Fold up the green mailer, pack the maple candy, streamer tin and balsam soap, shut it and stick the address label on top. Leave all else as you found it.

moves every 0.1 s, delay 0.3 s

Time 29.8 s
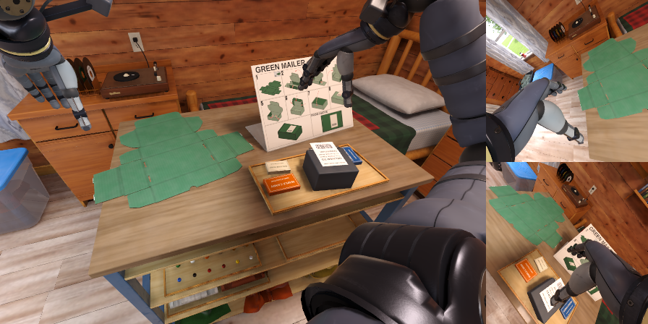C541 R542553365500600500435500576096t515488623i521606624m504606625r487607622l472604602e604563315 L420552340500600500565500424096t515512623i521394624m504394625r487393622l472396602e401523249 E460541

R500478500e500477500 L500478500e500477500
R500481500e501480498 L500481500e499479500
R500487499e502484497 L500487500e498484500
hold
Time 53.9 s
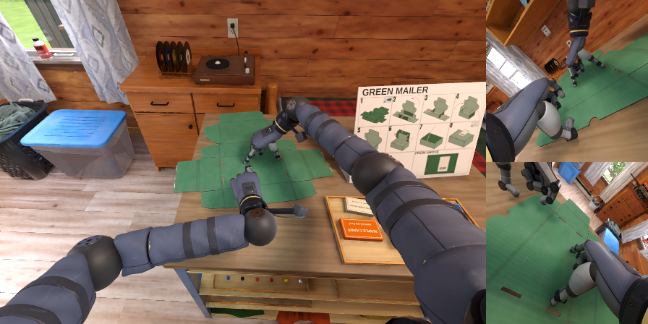C546 R514641386500600502401501485073t515487623i515607623m506544575r490540567l479539560e565586320 L502634346493590544514544412030t516484607i516422608m506456574r490460566l478461559e430605285 E488546

Ri505489503 L501513498482500497500
Ri505489504 L500516499483500498500
L500512501489500499500
Rt502513504
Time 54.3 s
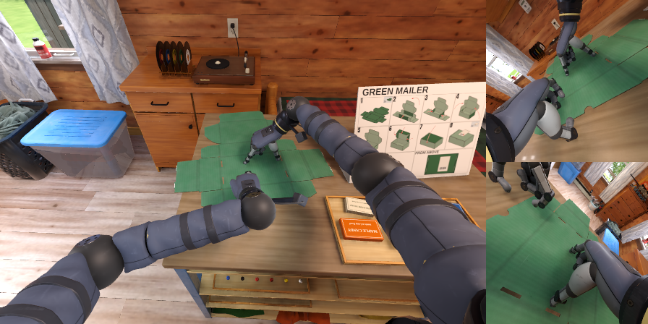C546 R514641386500600502401500485073t515487623i515606623m506544575r490540567l479539560e565586320 L503637342497598521516521404030t516484607i516422608m506456574r490460566l478461559e430605285 E488546

hold
hold
Ri505489504 L498506505500501500500
L496511508
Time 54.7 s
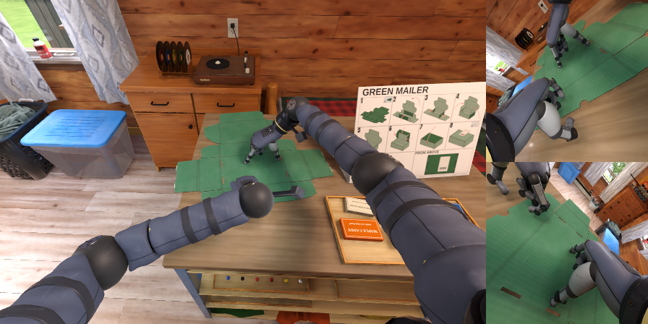C546 R514641386500600502401500485073t515487623i515606624m506544575r490540567l479539560e565586320 L503641341499600508516508402030t516484607i516422608m506456574r490460566l478461559e432606285 E488546

Rt502514504 L495513509500502500500
L496512509
L497509509
L498507509
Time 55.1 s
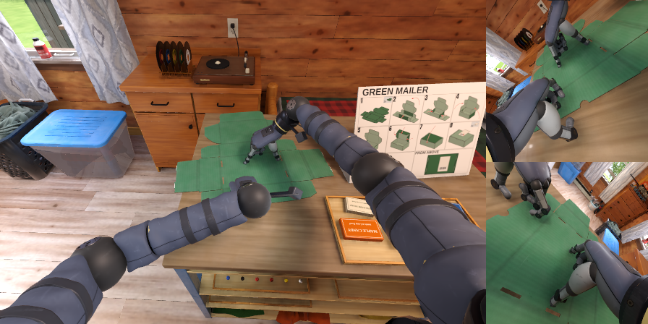C546 R514641386500600502401500485073t515487623i515606624m506544575r490540567l479539560e565586320 L502643343499600508515508402030t516484607i516422608m506456574r490460566l478461559e431606284 E488546

L497508510
L497508511e498497502
Ri504488504 L497508511500500500500
L497507511t501500500
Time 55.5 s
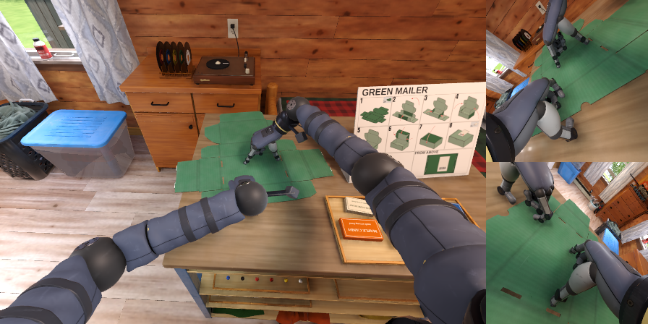C546 R514641386500600502401500485072t515487623i515606624m506544575r490540567l479539560e565586321 L501644346499600508514509401030t515484607i516422608m506456574r490460566l478461559e431606285 E488546

Rt503514504 L497506511
L497505512
Ri506488504 L497503511502499501500
L497502510504499501500t502496499
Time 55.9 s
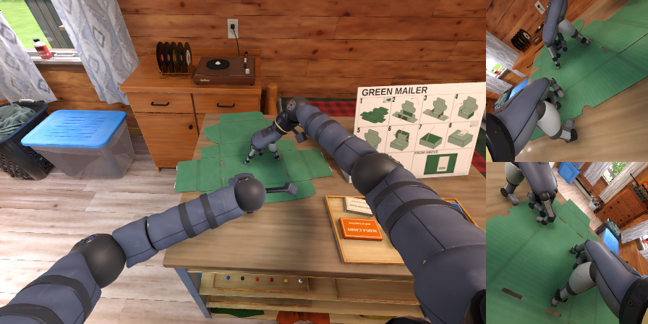C546 R514641386500600503401500485072t514487623i514606624m506544575r490540567l479539560e565586321 L501644348500600508513508401032t515486607i516422608m506456574r490460566l478461559e431605286 E488546

Rt504515504 L497501510504499501500t502494499
L498501510504499501500t502493498
Ri506488504 L498500509505500501500
Rt505514503 L498500509506500500500t501491497
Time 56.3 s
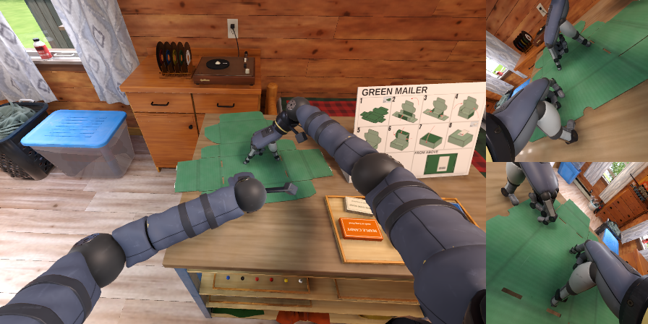C546 R514641386500600502401500485072t514487623i514606624m506544575r490540567l479539560e565586321 L501644348499599510513510401034t516488608i516422608m506456574r490460566l478461559e430605286 E488546

L498500509506499500500t501491496
L499500510505499501500t500490495
L499499510505499501500
L499498510506499501500t500491495
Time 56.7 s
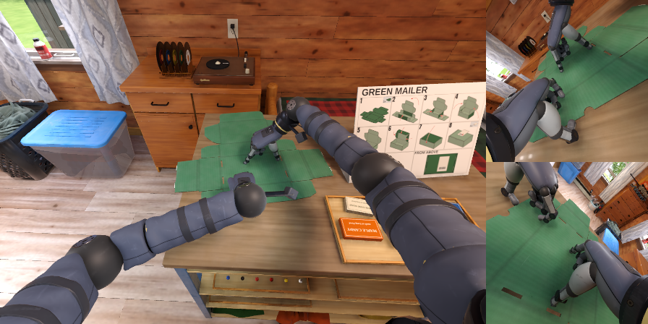C546 R514641386500600503401500485072t514487623i515606623m506544575r490540567l479539560e565586321 L501643348498599516512517402034t517488609i516422608m506456574r490460566l478461559e429605286 E488546

Rt505513504i506488504 L499499508505499501500
L500500502504500500500t500503501
L500499501505500500500t499506503
Ri505488504 L500500502505500501500
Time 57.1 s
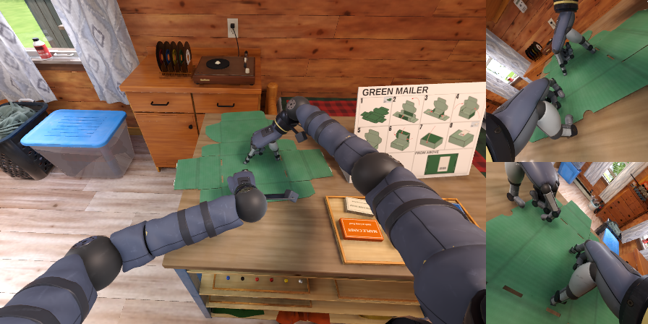C546 R514641386500600502401500485071t516488623i516606624m506544575r490540567l479539560e565586320 L500642349497597524513524404024t517478604i516422608m506456574r490460566l478461559e429606284 E488546

L501501502504500501500
L500501501504500501500t500501500
L500500501504500500500
Ri504489503 L500499502505500501500
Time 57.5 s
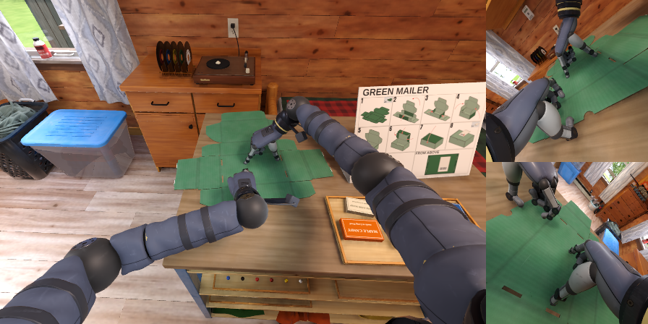C546 R514641386500600502401500485071t516488623i516605624m506544575r490540567l479539560e565586320 L500641349496595531513531406029t516483607i516422608m506456574r490460566l478461559e429606284 E488546

Rt503512503 L500499502509500502500e498500500
L500497501513500502500
Rt503512503 L500493501513500501500
Ri504491503 L501491502510500501500
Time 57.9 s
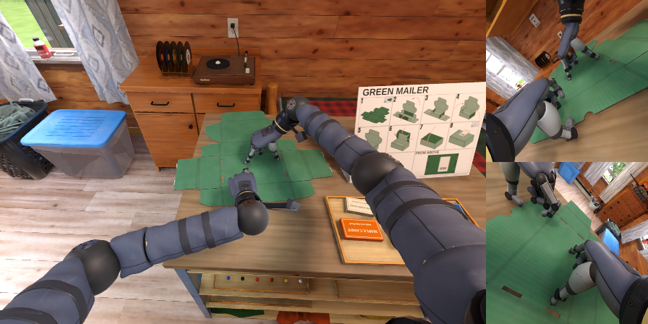C546 R514641386500600502401500485070t516488623i516604624m506544575r490540567l479539560e565586320 L500640349495592538512538408030t516484607i516422608m506456574r490460566l478461559e428607283 E488546

Ri504492503 L500489505507500501500
L500490507
L500494506501500500500
Rt503512503i504492503
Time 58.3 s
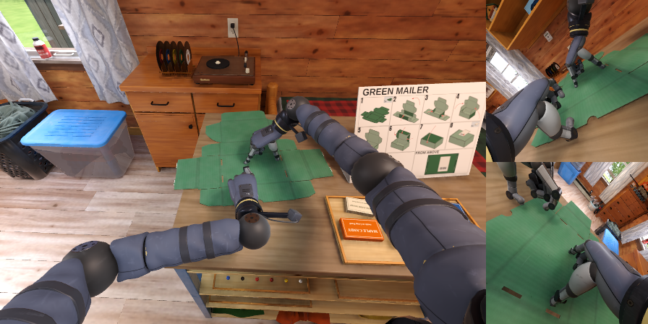C546 R513641386500600502401500485071t515487623i516604624m506544575r490540567l479539560e565586320 L500636350493584553511554416030t516484607i516422608m506456574r490460566l478461559e428607283 E488546

hold
L500502502
hold
L500503501498500500500
Rt503511503 L500504498491500499500e500497502
L501505495485500498500e501496503
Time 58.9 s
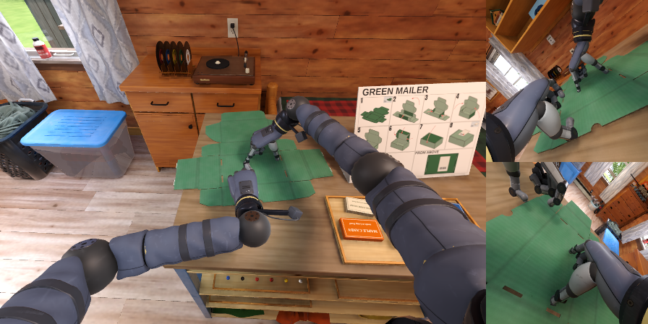C546 R514641386500600502401500485071t515488623i515605624m506544575r490540567l479539560e565586321 L500633351493583555511556418030t516484607i516422608m506456574r490460566l478461559e427606283 E488546

L501505494483500498500
L502506493483500498500
L501507494482500498500
L501510495482500498500
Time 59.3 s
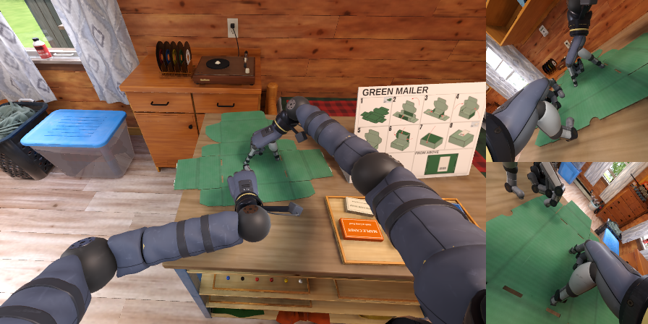C546 R514641386500600502401500485071t515488623i515605624m506544575r490540567l479539560e565586320 L500634348495590543512543411030t516484607i516422608m506456574r490460566l478461559e427606284 E488546

Ri503492502 L501514498483500498500
Rt503510503 L500516500485500498500
L500510502491500499500
Ri504493502
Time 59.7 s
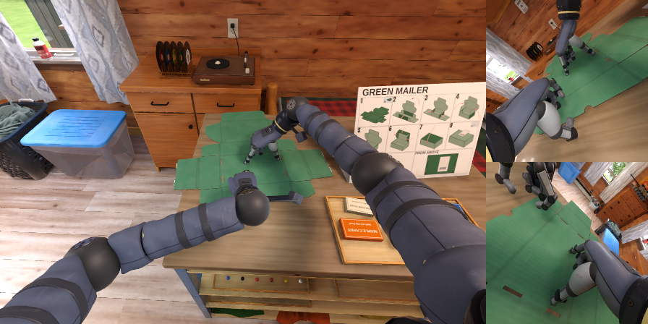C546 R514641386500600502401500485071t515488623i515605624m506544575r490540567l479539560e565586321 L501638344498598519513519403030t516484607i516422608m506456574r490460566l478461559e429606284 E488546

Ri504494502
Ri504495501
Ri504496501 L500503503
Rt504511503 L498507505499501500500
Ri505497501 L497511508e495499500
Ri505498501 L496512509500502500500
